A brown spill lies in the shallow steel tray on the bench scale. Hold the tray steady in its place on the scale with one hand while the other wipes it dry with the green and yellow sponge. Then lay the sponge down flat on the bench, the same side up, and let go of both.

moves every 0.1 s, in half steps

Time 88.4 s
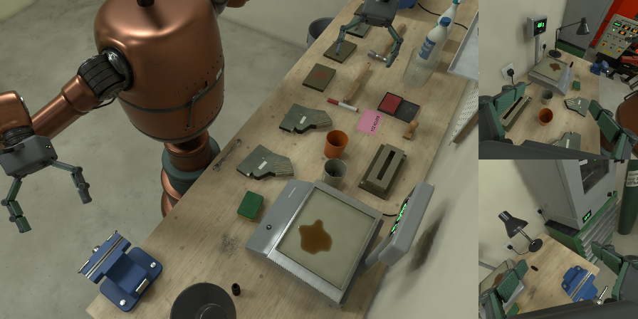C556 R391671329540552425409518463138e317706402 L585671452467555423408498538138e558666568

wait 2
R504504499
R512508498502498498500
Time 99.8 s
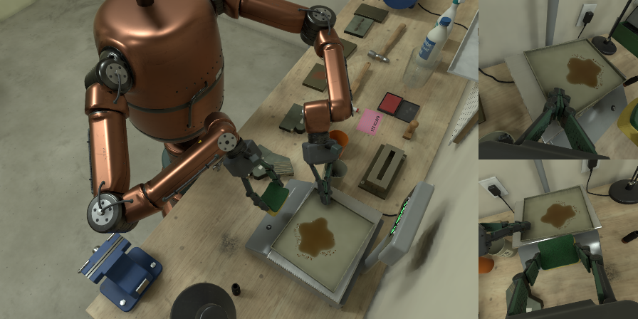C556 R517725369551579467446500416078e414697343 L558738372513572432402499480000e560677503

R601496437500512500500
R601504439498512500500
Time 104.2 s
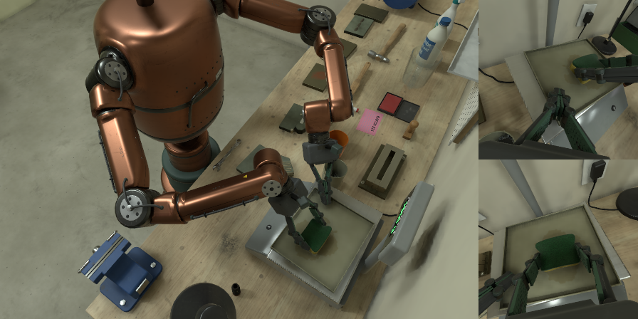C556 R544736344549579463439500421079e428698347 L558738372513572432402499480000e560677503

hold
hold
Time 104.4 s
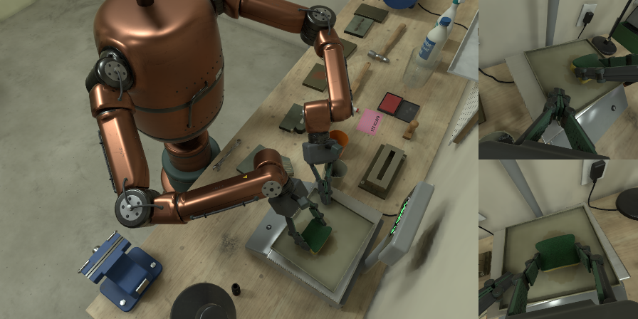C556 R544736343549579463439500421079e428698347 L558738372513572432402499480000e560677503

R501484496
R496462499
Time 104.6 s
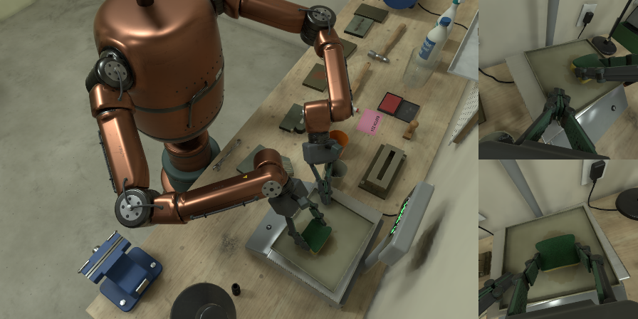C556 R544736343548579462438500421079e428698347 L558738372513572432402499480000e560677503

R478442515
R453440538500496502500
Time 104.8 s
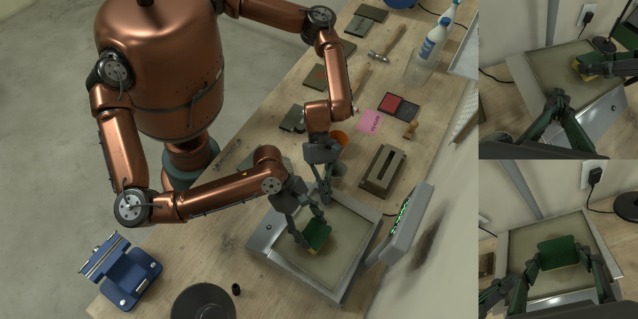C556 R543731344548579462438500421078e428696346 L558738372513572432402499480000e560677503

R427454561500492500500
R410474571500490500500
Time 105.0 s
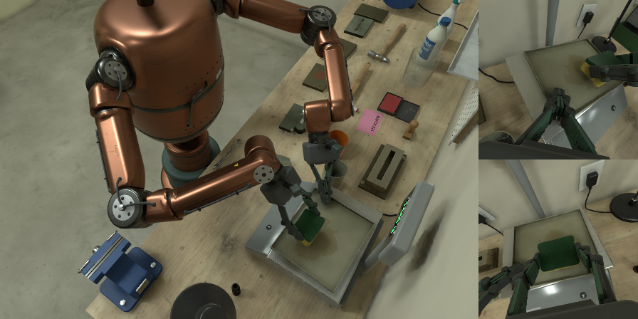C556 R537726349549579463440500420078e424694345 L558738372513572432402499480000e560677503

R403492578500490502500
R401498578500490502500
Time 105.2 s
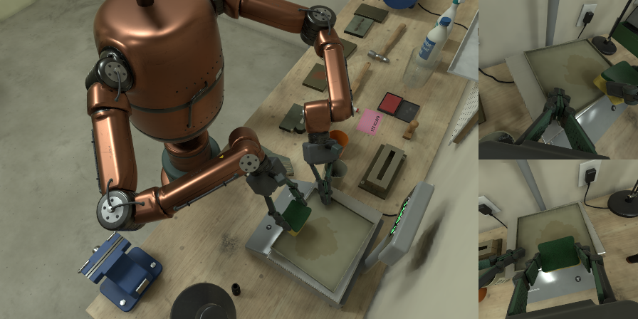C556 R528725356551579464443500418078e418694343 L558738372513572432402499480000e560677503

R403506580500488502500
R403516578502488502500
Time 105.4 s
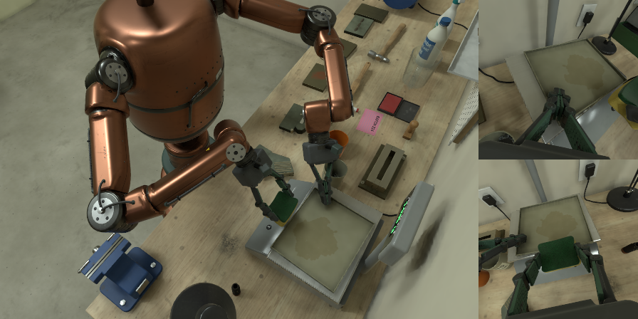C556 R519725363552578466446500416078e412694342 L558738372513572432402499480000e560677503

R405532576502488502500
R412550571502488502500
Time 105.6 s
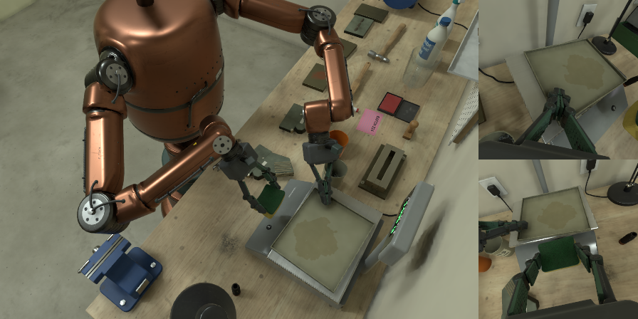C556 R510727370553579468449500414078e406695342 L558738372513572432402499480000e560677503

R428576559500488502500
R446596545500488502500
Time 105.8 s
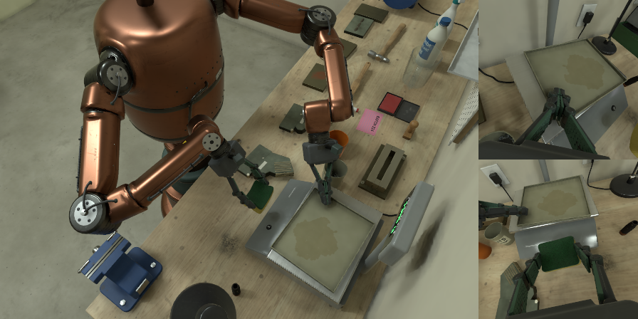C556 R503733376554579470452499412078e400697343 L558738372513572432402499480000e560677503

R466614528502490502500
R482618516502492500500
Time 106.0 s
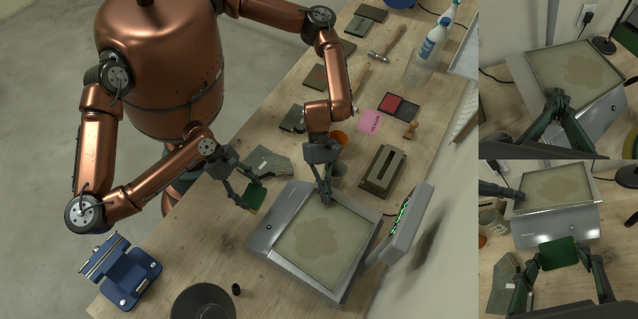C556 R499743379555579472455499411078e395701344 L558738372513572432402499480000e560677503

R491608509
R493590505
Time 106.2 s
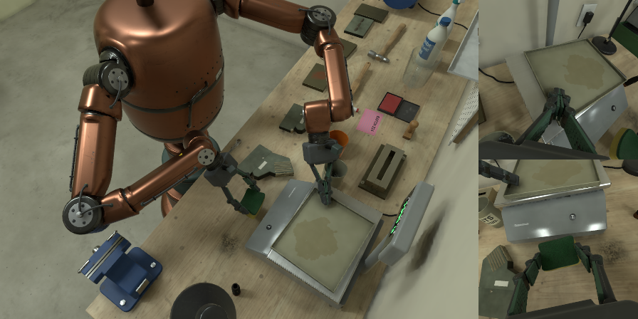C556 R498753380555579473457500410078e391706347 L558738372513572432402499480000e560677503

R497564504500498500500
R498544502
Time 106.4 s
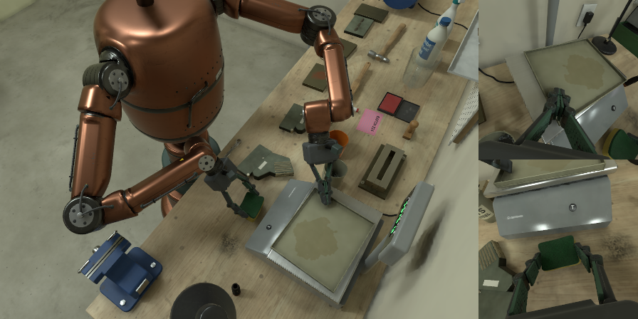C556 R498760380555579473457500410078e389709349 L558738372513572432402499480000e560677503

R500524502
hold
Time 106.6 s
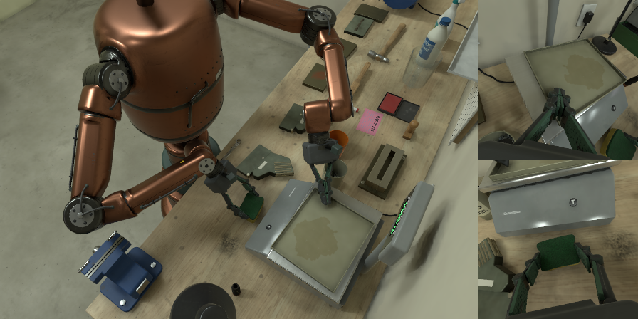C556 R497763381556579474458500409079e388710349 L558738372513572432402499480000e560677503

hold
hold
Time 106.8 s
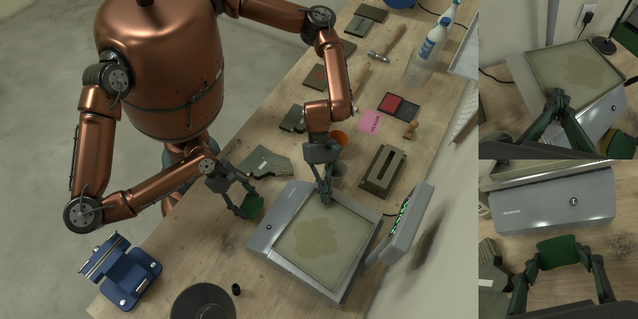C556 R497763381556579474458500409079e388710349 L558738372513572432402499480000e560677503

R500502500500500502534
hold
